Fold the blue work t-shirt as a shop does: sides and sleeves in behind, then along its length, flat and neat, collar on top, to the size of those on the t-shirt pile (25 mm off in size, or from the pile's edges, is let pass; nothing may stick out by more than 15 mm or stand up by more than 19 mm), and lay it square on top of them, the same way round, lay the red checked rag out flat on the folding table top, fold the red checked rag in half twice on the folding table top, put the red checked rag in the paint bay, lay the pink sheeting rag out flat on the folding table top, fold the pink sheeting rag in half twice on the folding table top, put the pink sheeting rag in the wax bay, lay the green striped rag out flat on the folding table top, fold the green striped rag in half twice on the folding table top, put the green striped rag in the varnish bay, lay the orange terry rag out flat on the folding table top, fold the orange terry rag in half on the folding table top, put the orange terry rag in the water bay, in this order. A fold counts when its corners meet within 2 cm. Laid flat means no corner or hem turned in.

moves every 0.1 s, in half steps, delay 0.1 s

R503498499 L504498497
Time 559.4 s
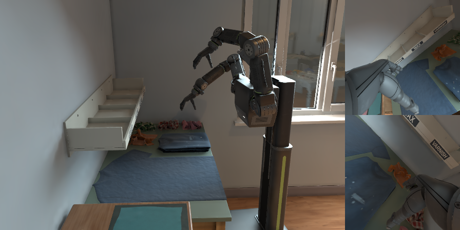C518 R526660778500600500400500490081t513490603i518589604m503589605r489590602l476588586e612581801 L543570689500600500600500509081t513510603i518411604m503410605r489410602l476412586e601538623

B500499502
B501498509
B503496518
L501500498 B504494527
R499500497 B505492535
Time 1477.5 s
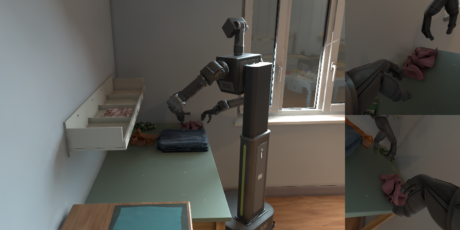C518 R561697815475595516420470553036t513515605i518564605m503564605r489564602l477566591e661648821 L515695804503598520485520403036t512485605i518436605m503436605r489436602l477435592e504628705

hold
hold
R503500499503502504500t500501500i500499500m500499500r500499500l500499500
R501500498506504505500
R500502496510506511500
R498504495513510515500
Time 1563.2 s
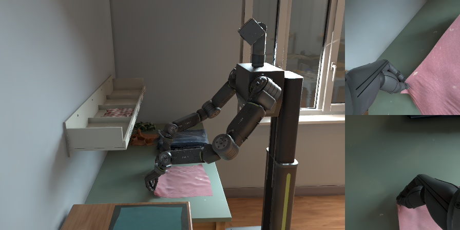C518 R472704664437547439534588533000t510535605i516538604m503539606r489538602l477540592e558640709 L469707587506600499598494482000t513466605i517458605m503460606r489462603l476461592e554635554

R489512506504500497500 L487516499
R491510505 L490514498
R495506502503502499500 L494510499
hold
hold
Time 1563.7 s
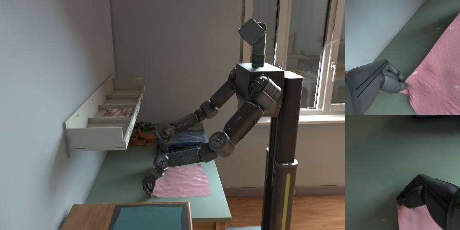C518 R469707665438550440535587535000t510534605i516538604m503539606r489538602l477540592e555640706 L466710587506600499598494482000t513466605i517458605m503460606r489462603l476461592e551635558

R502500501
L503498499500502500500
hold
hold
hold
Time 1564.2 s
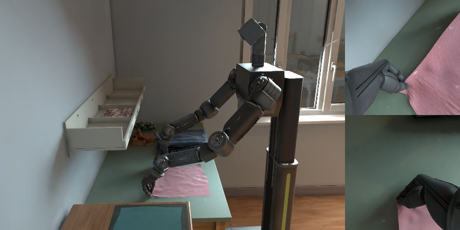C518 R469707665437550440536587535000t510534605i516538604m503539606r489538602l477540592e555640706 L466710587506600499598494481000t513466605i517458605m503460606r489462603l476461592e551635559

hold
R504496502500498500500t504513495i500496498m500497498r500502500l500501500 L504498502t501486494i500507497m501504497r500499500l500498500
R504494502t504503498i501505501m500505500r500507500l499506501 L505500503499500502500t500496498i501498500m500496499r499491501l498490501
Rt503492500i501514502m500511500r499514500l499514501 Lt500508499i501489501m500488500r500488500l499485500
Rt503488500i501516502m500513500r500515500l500515500 Lt499512500i500486501m500485500r500483500l500482500
Rt503487500i501518500m501513499 Lt499514500i500485500m500486500r501489499l501489499
R502498501t501492500i501511499m500509500r501507500 Lt499508500i500493499m500493499r500493500l501494499
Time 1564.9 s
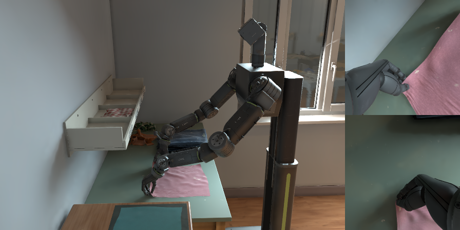C518 R469706665438550440535587535011t512526605i517550606m503550605r489552602l476553592e555639706 L467711587505600498598495481014t513473604i518447606m503447606r489448603l476444592e552635558

R493500510t500497500i500505500m500505500l500504500 L494500495t500503500i500498499r500497500
R485500522r500502500 L483500490i500501499
R478500534t500501500 L472500485502500505500i500501500
R474498541499500502500i500499500 L468500483501498512500
R473494545 L466494482502498519500
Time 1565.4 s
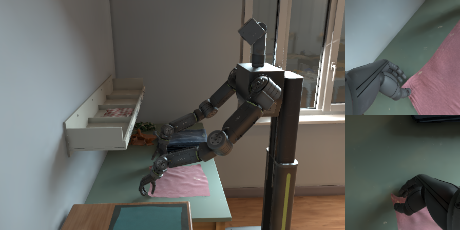C518 R466707670438550439535587535023t513522604i517557605m503557605r490557602l476559592e553638706 L462711585503600499598497481023t513479604i518443605m503443605r489443602l476441592e549633562

R473486545 L466488482503500521500
R476476546499500502500 L472470485504500524500
R482462543 L481450489504500524500
R494442532496500503500 L501430494504500524500
R506430520496500505500 L520422496505500522500
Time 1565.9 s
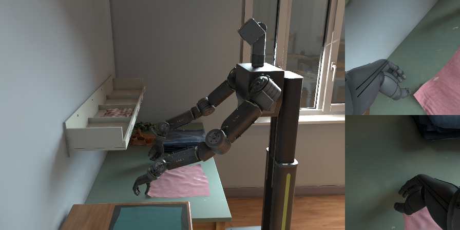C518 R461703678438549439534587534022t513522604i518557605m503557605r490557602l476559592e551634709 L456706583489599501598511481023t513479605i518443605m503443605r489443602l476441592e551634557

R511442510 L523438498505500518500
R509466504 L517462497
hold
hold
L502500501
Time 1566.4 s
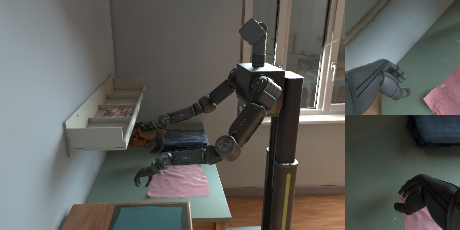C518 R462694680437547438533588533022t513522604i518557605m503557605r490557602l476559592e553634714 L458697582480598504596521482023t513479605i518443605m503443605r489443602l476441592e557636550

hold
hold
hold
R504496497 L504496500
hold
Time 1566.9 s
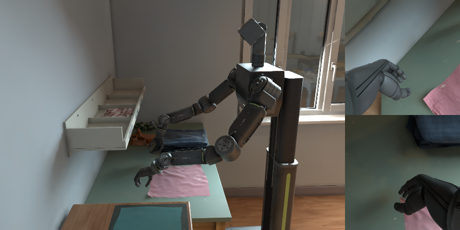C518 R462694680437546438533589533022t513522604i518557605m503557605r490557602l476559592e553634714 L459697583480598504596521482023t513479605i518443605m503443605r489443602l476441592e557636550

hold
hold
hold
R504498497497502501500
R506498478490502502500
R512494446473506505500
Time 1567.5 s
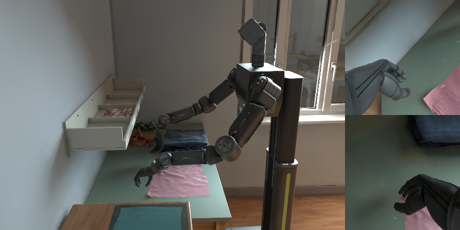C518 R462694678436544437533590530022t513522604i518557605m503557605r490557602l476559592e554634715 L459696583480598504596521482023t513479605i518443605m503443605r489443602l476441592e557636550

R521486408450512508500
R532470376425520509500e545544484
R542448358401532509500e563552483
R550424360381546504500e582558481
R556402385365562497500e601562477
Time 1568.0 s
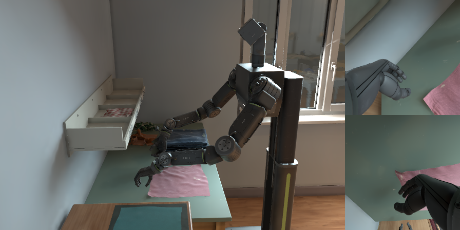C518 R468686655424507436529593476022t513522604i518557605m503557605r489557602l476559592e563643712 L459696583480598504596521482023t513479605i518443605m503443605r489443602l476441592e557636550

R559390430351578483500e618564474
R561394487344592469500e637558471
R569418546341602452500e651550469
R581456591343606435500 L502498501
R602500616348606420500e670526458
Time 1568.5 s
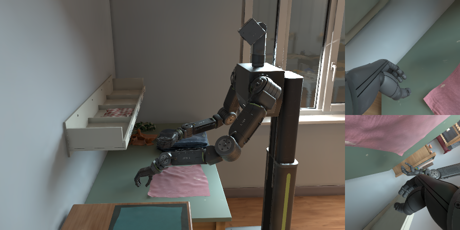C518 R481667657401501511489504401022t513522604i518557605m503557605r489557602l476559592e590653709 L459696583480598504596521482023t513479605i518443605m503443605r489443602l476441592e557636550

R626538618356602411500
R651566601369592403500e668496453
R670576575380580402500e657482456
R678568543392568405500e641472462
R673552517408554413500e623464467
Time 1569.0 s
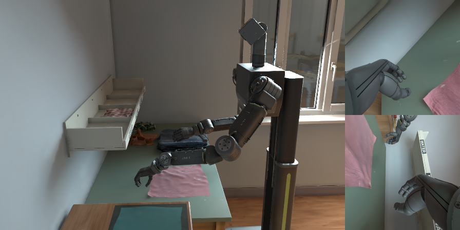C518 R510681675439574528427462443022t513522604i518557605m503557605r489557602l476559592e623652702 L459696583480598504596521482023t513479605i518443605m503443605r489443602l476441592e557636550

R658534497423540424500e603462473
R635516486438528438500e583464479
R605506483454520452500e560472486
R570500486471512469500e537480491
R538498494483506483500e518490495
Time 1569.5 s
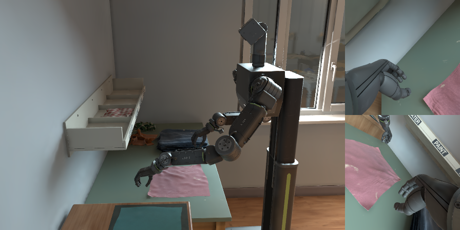C518 R538686672480598499405481474022t513522604i518557605m503557605r489557602l476559592e640645698 L459696583480598504596521482023t513479605i518443605m503443605r489443602l476441592e557636550

R517498497493502492500
hold
hold
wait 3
R500502500
hold
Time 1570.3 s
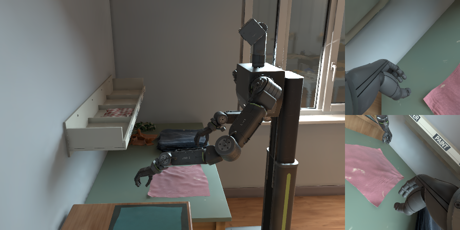C518 R540686672484599496404483476022t513522604i518557605m503557605r489557602l476559592e641645698 L459696583480598504596521482023t513479605i518443605m503443605r489443602l476441592e557636550

hold
hold
L509492500t500502500i500497500m500498500r500498500l501498500
L520486500m500497500r500497500l501497500
L534476498500502500500t500502500
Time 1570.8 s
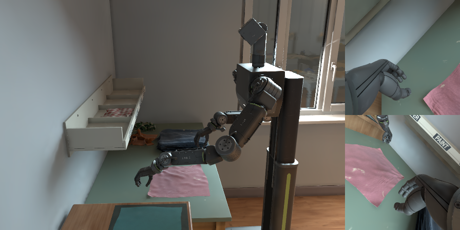C518 R539686672484599496404483476022t513522604i518557605m503557605r489557602l476559592e641645698 L460696583480598504596521482026t513480605i518441605m503441605r489441603l477440592e558637549

L547468498
L563460496500504500500
L579460497500504500500e555498439
L588466497500504500500
L593474495501506498500
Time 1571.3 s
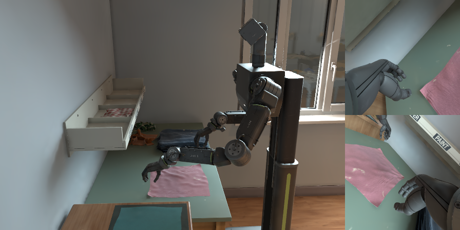C518 R540686672484599496404483476022t513522604i518557605m503557605r489557602l476559592e641645698 L474688582479598504596521480028t512481605i518440605m503440605r489440603l477438592e568637539

L597480496499506497500
L598482497499506497500
L599484500
L599486500501504498500
L601490501501504498500
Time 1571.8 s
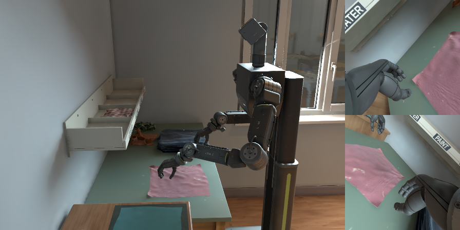C518 R539686672484599496405483476022t513522604i518557605m503557605r489557602l476559592e641645698 L494685582480598504595520477028t512481605i518440605m503440605r489440603l477438592e582636529

L601494501499504497500
L601498501499504497500
L599500500499504497500e561478464
L600502498
L600502498
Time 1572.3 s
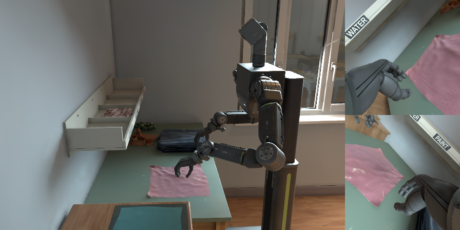C518 R540686672484599496405483476022t513522604i518557605m503557605r489557602l476559592e641645698 L515684581481598504595519474028t512481605i518440605m503440605r489440603l477438592e596633521

L601504501500502496500
L598504502
R501500503 L589506504
L578508503501502498500
L560508504
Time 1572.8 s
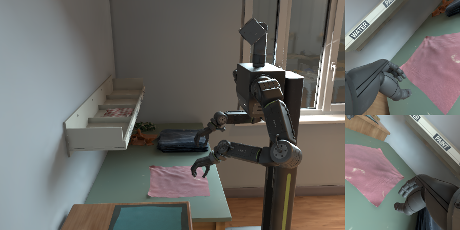C518 R540686672484599496405483476022t513522604i518557605m503557605r489557602l476559592e641645698 L532685582483598504595518473028t512481605i518440605m503440605r489440603l477438592e609628517

L543506502
L525502503
hold
L504500500
hold
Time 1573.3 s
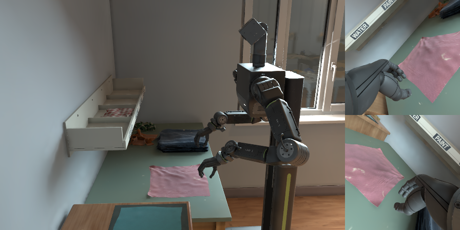C518 R540686672484599496405483476022t513522604i518557605m503557605r489557602l476559592e640645698 L537686582483598505595517473028t512481605i518440605m503440605r489440603l477438592e613627517

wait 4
L497502501
hold
hold
L499500502
hold
hold
R500504500500496500500t500497500i500503500m500503500r500503500l501503500 L501504503498502499500
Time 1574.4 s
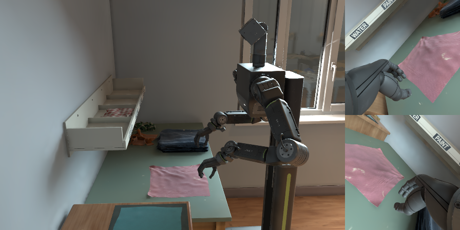C518 R540686672484599496405483476022t513522604i518557605m503557605r489557602l476559592e641645698 L537686582483598505595517473028t512481605i518440605m503440605r489440603l477438592e612627517

R499510497501494498500 L499508502497506496500
R497520496502488496500m500502500 L499518506498512495500
R496528494503482493500 L498526510496516494500
R494536493504476491500 L499534513495520491500
R493542490504472491500 L498540514495524491500
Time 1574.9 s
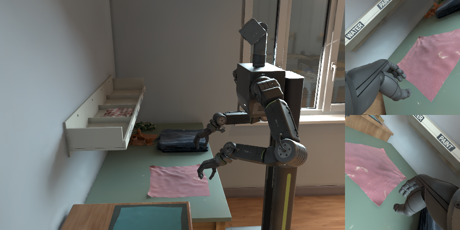C518 R539690671487599496407486466028t513519604i518559605m503560605r489560602l477562592e636646703 L537690583487599504593513465028t512481605i518440605m503440605r489440603l477438592e609628517

R493546490505468489500 L500544515494528489500
R494548489505468489500 L500544515494528489500
R493546490505468489500 L500544515494528489500
R493546490505468489500 L500544515496528489500
R493542492504470491500 L500542515495526491500
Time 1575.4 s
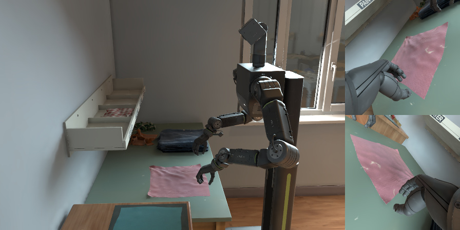C518 R538699668494600498415494448028t513519604i518559605m503560605r489560602l477562592e625647713 L537699586495600502586505449028t512481605i518440605m503440605r489440603l477438592e601629518

R494536493504474491500 L500536513495522491500
R495528496503480495500 L500526509496518494500
R499520497503486495500 L502518505498512495500
L501510503499508497500
hold
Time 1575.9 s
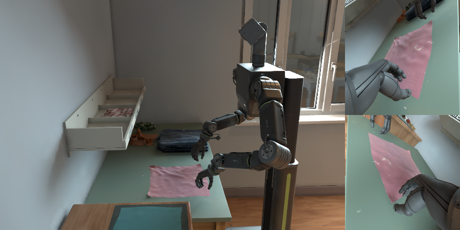C518 R537706667500600501424500435028t513519604i518559605m503560605r489560602l477562592e617648717 L537706588500600499578500437028t512481605i518440605m503440605r489440603l477438592e596630519

hold
R502500501 L502500501
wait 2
R500512500
R498526499498500499500
R499536497
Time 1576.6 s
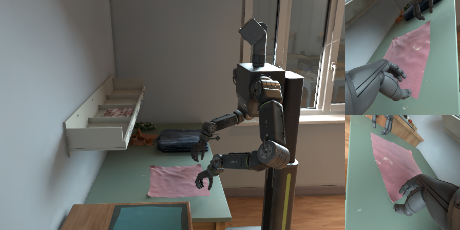C518 R537707667500600501424501434028t513519604i518559605m503560605r489560602l477562592e617648717 L537706588500600499577499436028t512481605i518440605m503440605r489440603l477438592e595630519

R500534500
R502524501
hold
hold
hold
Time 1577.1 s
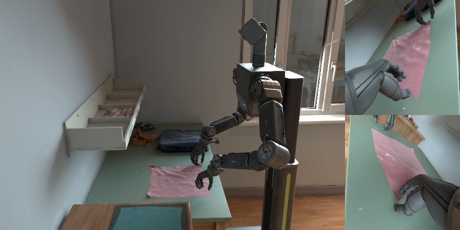C518 R537713667501600500424500434028t513519604i518559605m503560605r489560602l477562592e616649716 L537706588500600499577499437028t512481605i518440605m503440605r489440603l477438592e595630519

hold
R502500501
R502502501
R502504501
R502506501
hold
R502506501
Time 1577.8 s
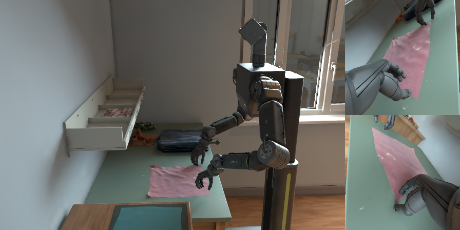C518 R537713667500600500424500434027t513519604i518559605m503559605r489560602l477562592e616649716 L537706588500600499577499437028t512481605i518440605m503440605r489440603l477438592e595630519

R502506501
hold
R502506501i500501500
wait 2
L495496502500496500500t500506500i500495500m500495500r500495500l500495500
Ri500502501m501501501 L485494504500492500500t500511500i500489500m500489500r500489500l500490500
L471492504498486499500t500515500i500485500m500485500r501488500l500486499
R502504501m501502501 L457490507498480499500t500512500r500489500l500489499
L444486507498474499500e476520522
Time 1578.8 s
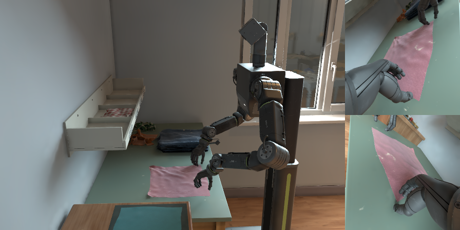C518 R536713667500600500424500434027t513519604i518559605m504559605r489560602l477562592e616649716 L534705589501600499580499440052t512492605i518428606m503428605r490429603l477426591e594632521

L435484512499470497500
L428484513499468497500
Ri500503500 L425488514499466497500
Rm499502500 L423490513498466499500
L422494510498468499500
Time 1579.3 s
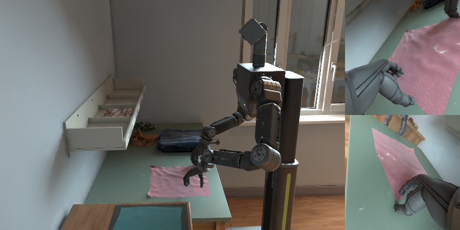C518 R536713667500600500424500434028t513519604i518559605m504559605r489560602l477562592e616649716 L518703591503600499592497462060t512497605i518425605m503424605r489424603l477423591e588638528

Rm499502501 L420496511497470496500
L420498511497470496500
R502504501500500500500 L420500511498472495500
L422504512497472496500
Ri501503501 L422504512500472496500
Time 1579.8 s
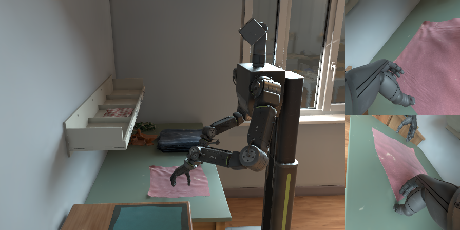C518 R536713667500600500425500434028t513519604i517560605m503560605r489560602l477562592e616649716 L503702592506600499598493480060t512497605i518425605m503424605r489424603l477423591e578643540

L422506510500472496500
Rt500499500 L424510511500474496500
Ri500502501 L431518512498476495500
L451530510497482496500
Rm500501501 L472538507498490499500
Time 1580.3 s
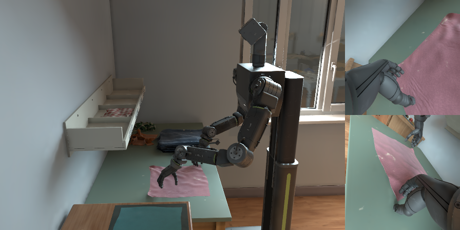C518 R536713667500600499425499434029t513519604i518560606m503560605r489560602l477562592e616649716 L488705594511599500599489499060t512497605i518425605m503424605r489424603l477423591e567644553

Rt500501500 L490538502
R502504501 L498532499
Ri500502500 L502520501
R502504501
hold
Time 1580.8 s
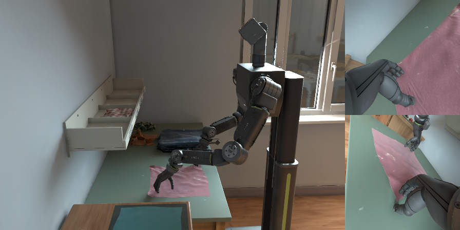C518 R536713667500600499425499434028t513519604i518560606m503560606r489560602l477562592e616649717 L485712595511599500599489502060t512497605i518425605m503424605r489424603l477423591e566645557

hold
hold
Ri500502500m500501500 L497498496
Rm500501500 L493498492
Rm500500501 L488498488
Rm500500501 L486498487
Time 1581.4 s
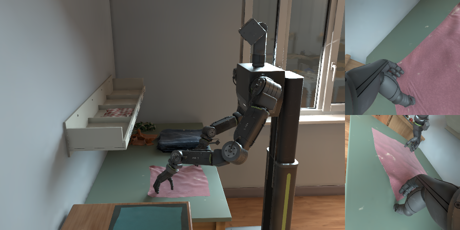C518 R536713667500600499425499434028t513519604i518560605m503560605r489560602l477562592e616649717 L484712594511599499599489502060t512497605i518425605m503424605r489424603l477423591e565645557

L484500486
L484500486
Ri499500500m499500500 L484500486
Rm499500500 L484500486
Rm501500500 L484502486
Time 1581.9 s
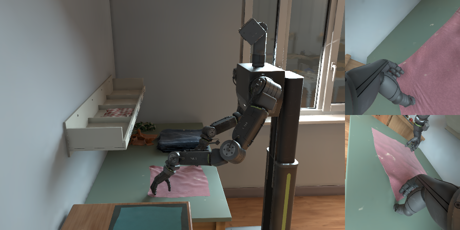C518 R536713667500600499425499434028t513519604i517561605m503560605r489560602l477562592e616649716 L481712591511599500599489502060t512497605i518425605m503424605r489424603l477423591e563644557

Rm501500500 L484502488
L484502488
Ri500499500 L484502486
L484500486
R502504501i501499500 L484500486
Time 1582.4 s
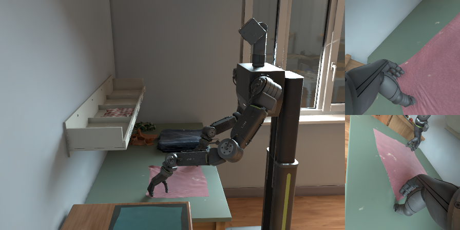C518 R536713667500600499425499434028t513519604i517561605m504560605r489560602l477562592e616649716 L477712588511599500599489501060t512497605i518425605m503424605r489424603l477423591e561642558

L483500485i499499500m500500501
Ri501498500 L483500485
Ri500498500 L483500485
Rt500499500m499501500 L484500486m500498500
R504504500 L484500486
